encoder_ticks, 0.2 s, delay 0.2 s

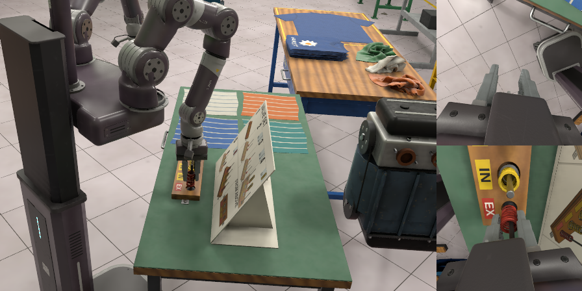R joints 7 31 67 105 1 -24 -62, 219 -209 889, 0 -1 -100, 81 -58 1, 26. L joints 29 53 3 100 12 23 -76, 446 385 998, 7 -6 -100, -58 -82 0, 36. Torso joints 872. Base. Camera -600 -1136 1732, 61 61 -51, 73 -68 6
2127,2397,2816,3246,2055,1778,1341,26,2383,2649,2078,3180,2189,2315,1184,36,872,0,0,2048

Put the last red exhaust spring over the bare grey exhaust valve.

2131,2410,2818,3232,2055,1777,1337,22,2383,2649,2078,3180,2189,2315,1184,36,872,0,0,2048
